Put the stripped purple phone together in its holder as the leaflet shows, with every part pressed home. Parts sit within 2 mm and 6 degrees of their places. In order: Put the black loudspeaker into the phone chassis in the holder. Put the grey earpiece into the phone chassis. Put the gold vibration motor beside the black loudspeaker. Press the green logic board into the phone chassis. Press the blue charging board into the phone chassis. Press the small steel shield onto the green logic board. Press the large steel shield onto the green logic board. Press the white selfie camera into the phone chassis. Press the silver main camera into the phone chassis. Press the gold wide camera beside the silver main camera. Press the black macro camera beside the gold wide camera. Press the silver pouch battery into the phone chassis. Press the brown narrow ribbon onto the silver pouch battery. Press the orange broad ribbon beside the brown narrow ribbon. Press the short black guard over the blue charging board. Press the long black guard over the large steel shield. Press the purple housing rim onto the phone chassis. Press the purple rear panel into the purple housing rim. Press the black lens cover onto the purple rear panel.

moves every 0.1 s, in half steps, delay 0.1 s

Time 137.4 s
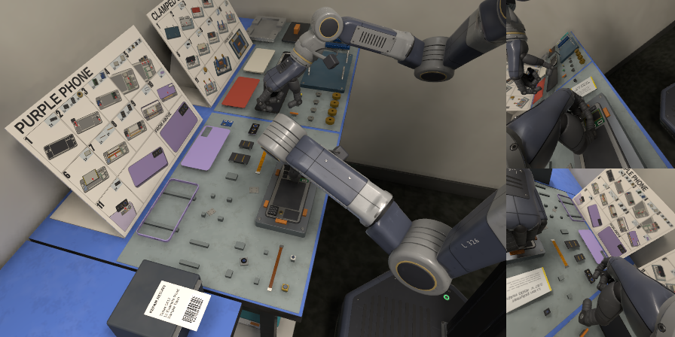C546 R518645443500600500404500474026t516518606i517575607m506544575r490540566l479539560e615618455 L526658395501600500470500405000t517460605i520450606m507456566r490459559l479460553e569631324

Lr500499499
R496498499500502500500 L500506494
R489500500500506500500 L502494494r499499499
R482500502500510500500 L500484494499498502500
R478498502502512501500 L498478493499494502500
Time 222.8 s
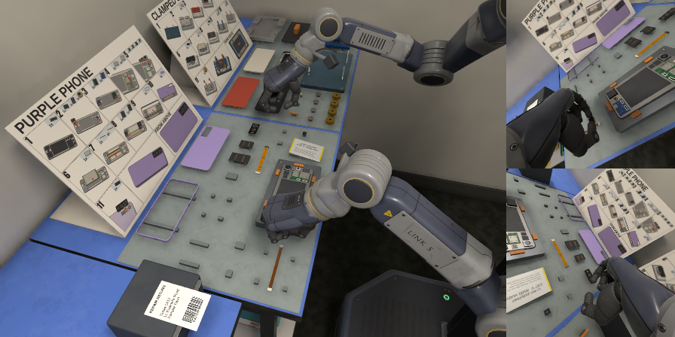C546 R518645443500600500404500474009t517530607i518565608m507543574r490540566l479539560e615619453 L515651352500600500595500470001t518466606i519443608m507456564r490459557l479459552e596637302

L506496575
L506498575
L507498573
L508498571500502500500
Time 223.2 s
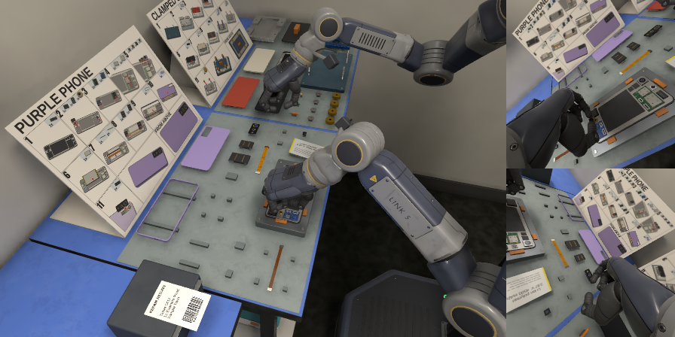C546 R518645443500600500404500474009t517530607i518565608m507543574r490540566l479539560e615619453 L516651369500600500595500470001t518466606i519443608m507456564r490459557l479459552e587637308

L509498569
L506498564500500500500
L504500557
L505510549
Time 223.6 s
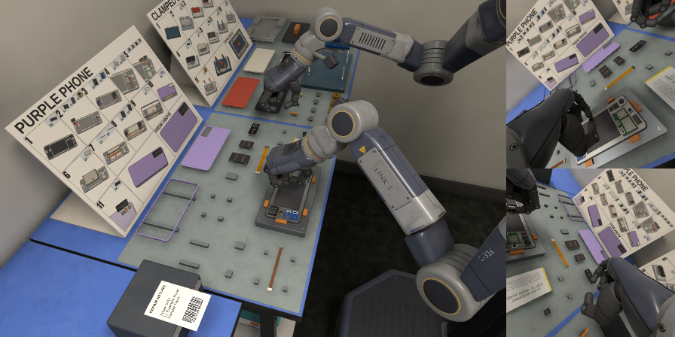C546 R518645443500600500404500474009t517530607i518565608m507543574r490540566l479539560e615619453 L517650384500600499595500469001t518466606i519443608m507456564r490459557l479459552e579636316

L507518545
L506522541
L506520536
L503512520
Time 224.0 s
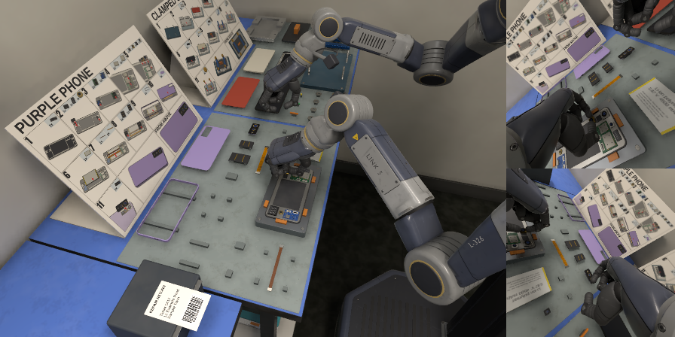C546 R518645443500600500404500474009t517530607i518565608m507543574r490540566l479539560e615619453 L518655395500600499595500469001t518466606i519443608m507456564r490459557l479459552e576634321

hold
hold
hold
hold
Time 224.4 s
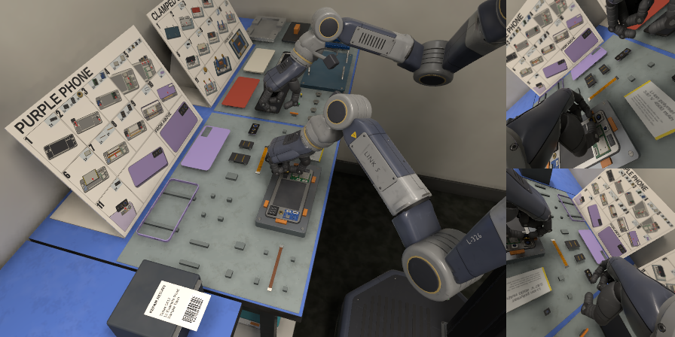C546 R518645443500600500404500474009t517530607i518565608m507543574r490540566l479539560e615619453 L518656397500600500595500469001t518466606i519443608m507456564r490459557l479459552e575634322

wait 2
L501502496
L501504496
hold
L501502498
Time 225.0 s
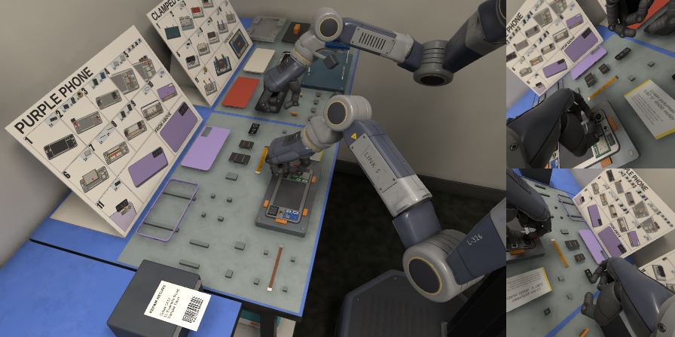C546 R518645443500600500404500474009t517530607i518565608m507543574r490540566l479539560e615619453 L518656396500600500595500469001t518466606i519443608m507456564r490459557l479459552e576634322

L501504498
L501504496501500498500
hold
L501502496
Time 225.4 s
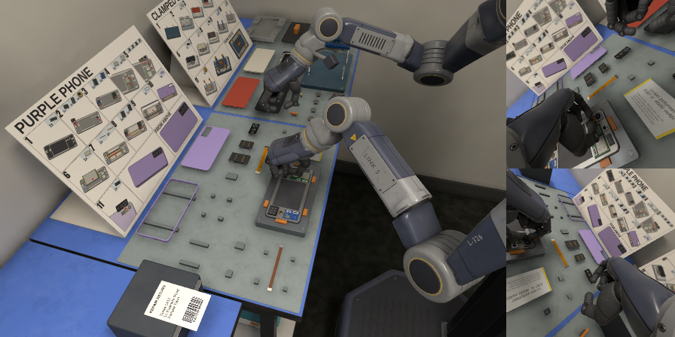C546 R518645443500600500404500474009t517530607i518565608m507543574r490540566l479539560e615619453 L518657396500600500595500469001t518466606i519443608m507456564r490459557l479459552e576634322

hold
L501500498
hold
hold
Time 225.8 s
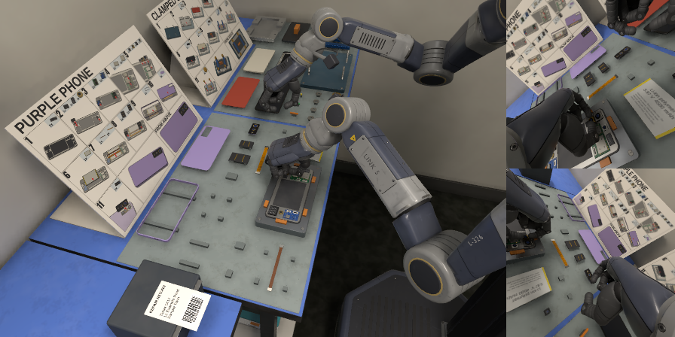C546 R518645443500600500404500474009t517530607i518565608m507543574r490540566l479539560e615619453 L518657396501600500595499469001t518466606i519443608m507456564r490459557l479459552e576634322

hold
Lt499497499r500499500
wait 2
Lt499498499i500502499
Lt501500500i500500499r500501500
Lt500502500i500498500
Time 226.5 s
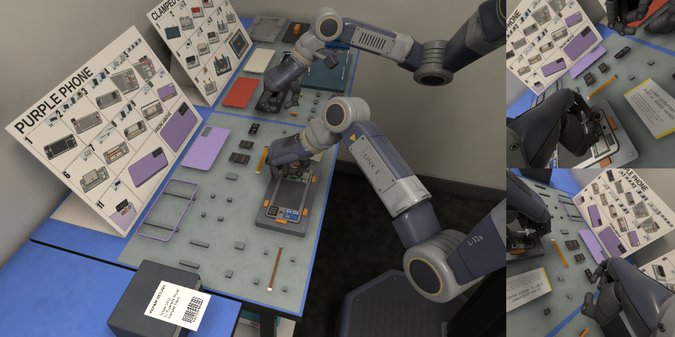C546 R518645443500600500404500474009t517530607i518565608m507543574r490540566l479539560e615619453 L518657396501600500595499469001t518466606i519443608m507456564r490458557l479459552e576634322

Lt500504501i500497500
Lt500505500i500496500
Lt500506500i499493500m500501502r500500502l500501502
Lt500506501i499492500m500501506r500501504l501502503
